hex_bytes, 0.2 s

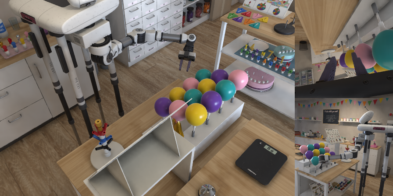R 194 1053 1347, -28 52 -81, 95 0 -33, 40. Base. Camera 2004, -3 70 72, 100 5 0

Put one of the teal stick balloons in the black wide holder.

8C393E87569A73B762A3E800800800
